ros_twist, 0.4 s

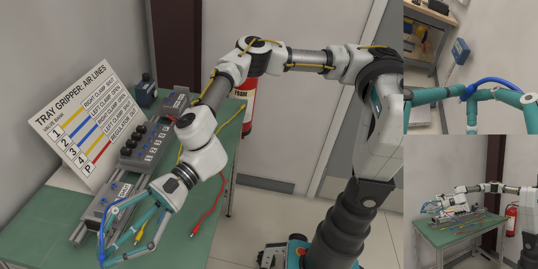R 583 502 210, 46 84 -28, 87 -49 -3, 6, tips 0 -14 198, 2 6 196, -5 5 197. Camera 330 738 740, 21 -76 -62, -96 -27 1

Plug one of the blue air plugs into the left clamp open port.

twist: {linear: {x: 0.016, y: 0.002, z: 0.035}, angular: {x: 0.00, y: 0.00, z: 0.00}}
gripper: {position: 0.015}
thumb: {thumb_x: 0.000, thumb_y: 0.000, thumb_z: 0.000}
index: {index_x: 0.000, index_y: 0.000, index_z: 0.000}
middle: {middle_x: 0.000, middle_y: 0.000, middle_z: 0.000}
